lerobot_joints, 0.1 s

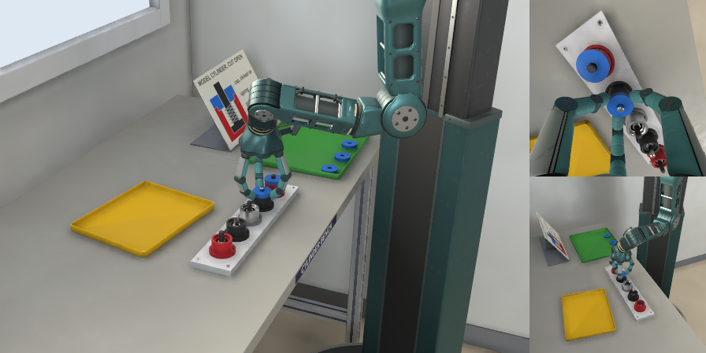R joints 33 -14 118 -40 -99 -101, 223 -177 873, 0 0 -100, 50 86 0, 33, tips 0 -22 151, 24 14 152, -21 12 151. Torso joints 781. Base. Camera 1043 892 1576, -55 -71 -45, -79 61 1
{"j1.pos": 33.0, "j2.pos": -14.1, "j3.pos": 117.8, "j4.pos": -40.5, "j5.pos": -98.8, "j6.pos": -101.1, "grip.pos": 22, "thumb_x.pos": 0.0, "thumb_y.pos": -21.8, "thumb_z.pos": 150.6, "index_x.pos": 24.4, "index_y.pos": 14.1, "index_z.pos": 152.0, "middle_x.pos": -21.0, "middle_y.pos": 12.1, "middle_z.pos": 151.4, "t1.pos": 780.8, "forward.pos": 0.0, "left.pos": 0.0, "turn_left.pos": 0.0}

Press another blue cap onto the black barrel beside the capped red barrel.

{"j1.pos": 33.1, "j2.pos": -14.0, "j3.pos": 118.0, "j4.pos": -40.5, "j5.pos": -99.0, "j6.pos": -101.3, "grip.pos": 23, "thumb_x.pos": 0.0, "thumb_y.pos": -22.7, "thumb_z.pos": 150.5, "index_x.pos": 25.6, "index_y.pos": 14.7, "index_z.pos": 152.2, "middle_x.pos": -22.3, "middle_y.pos": 12.8, "middle_z.pos": 151.5, "t1.pos": 780.8, "forward.pos": 0.1, "left.pos": 0.0, "turn_left.pos": 0.0}
